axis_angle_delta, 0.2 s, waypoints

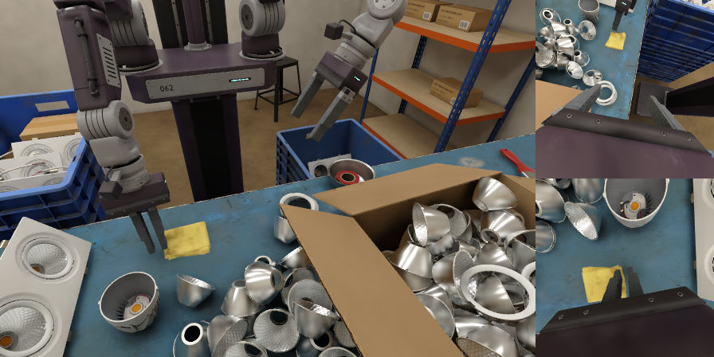R 543 -184 36, 24 7 -97, 8 -100 -5, 14. L 449 177 212, 0 -55 -84, -100 0 0, 100. Camera 972 -69 512, -75 22 -63, 29 96 -1

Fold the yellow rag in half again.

right position: -0.3 -0.1 0.4; rotation: -0.22 0.98 -0.03 0.2
left position: -0.1 0.0 0.0
